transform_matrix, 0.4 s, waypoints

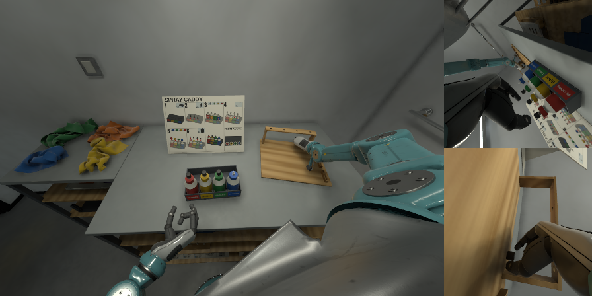R 399 -759 28, 24 -74 -63, 97 17 17, 17, tips 15 24 124, 15 69 126, 6 44 74. L 352 -48 142, 91 -40 -9, 40 92 0, 23, tips 15 -20 124, 15 -74 125, 6 -44 74. Base. Head -32 45. Camera 115 -44 615, 60 -38 -70, -54 -84 0
right matrix: 0.019 0.971 0.238 0.399 0.652 0.168 -0.739 -0.759 -0.758 0.169 -0.630 0.028; gripper: 0.017; thumb: 0.015 0.024 0.124; index: 0.015 0.069 0.126; middle: 0.006 0.044 0.074
left matrix: -0.082 0.400 0.913 0.352 0.037 0.917 -0.398 -0.048 -0.996 0.002 -0.090 0.142; gripper: 0.023; thumb: 0.015 -0.020 0.124; index: 0.015 -0.074 0.125; middle: 0.006 -0.044 0.074
base: 0.000 0.000 0.000
head: -0.565 0.781

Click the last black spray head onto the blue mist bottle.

right matrix: 0.020 0.971 0.237 0.400 0.651 0.167 -0.740 -0.764 -0.759 0.169 -0.629 0.025; gripper: 0.016; thumb: 0.015 0.027 0.124; index: 0.015 0.066 0.126
left matrix: -0.081 0.399 0.913 0.352 0.037 0.917 -0.398 -0.048 -0.996 0.002 -0.089 0.142; index: 0.015 -0.073 0.125
head: -0.568 0.779
